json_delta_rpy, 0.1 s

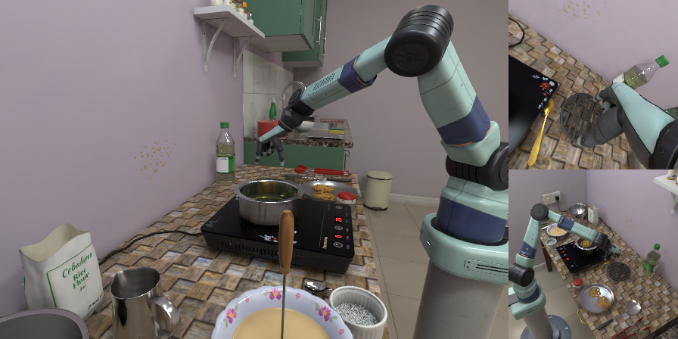R 611 -85 152, -2 3 -100, 100 -6 -2, 56, tips 15 -3 125, 15 93 127, 6 43 74, -10 41 66, -21 39 60. Camera 380 789 380, 30 -91 -27, -95 -31 0

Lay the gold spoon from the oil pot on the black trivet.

{"arm": {"position": {"x": -5.0, "y": 1.8, "z": -1.7}, "rotation": {"roll": 0.6, "pitch": 0.3, "yaw": -3.3}, "grip": 0.55, "thumb": {"thumb_x": 0.0, "thumb_y": 1.5, "thumb_z": 0.8}}}
